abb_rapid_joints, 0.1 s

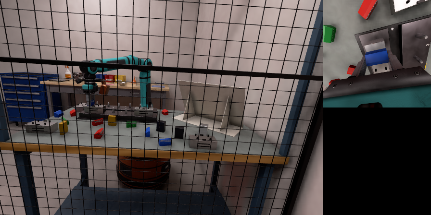R joints 43 1 98 0 82 -122, 502 -413 93, 0 1 -100, -98 20 0, 56. Base. Camera 1563 -170 346, -95 20 -25, 19 98 6
MoveAbsJ [43.3,0.8,97.6,0.3,81.8,-121.9], vmax, fine, tool0;
g_MoveTo 55.7;
Set_base [0.0,0.0,0.0];

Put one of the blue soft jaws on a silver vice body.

MoveAbsJ [43.3,0.8,97.5,0.2,81.8,-121.9], vmax, fine, tool0;
g_MoveTo 69.7;
